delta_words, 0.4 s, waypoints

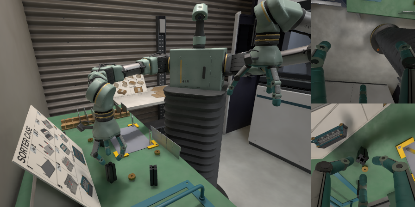R -174 369 516, 0 100 0, 57 0 82, 45, tips 0 -31 146, 27 15 147, -27 15 147. L 326 152 530, 0 100 0, -90 0 44, 142, tips 0 82 147, 71 -41 147, -71 -41 147. Base. Camera 472, -1 32 95, 100 3 0

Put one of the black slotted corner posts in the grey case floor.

R left 2 down 48 near 3 tipaway 0 open 1t500500500i500501500m500501500 L right 0 tipaway 0 B500500500
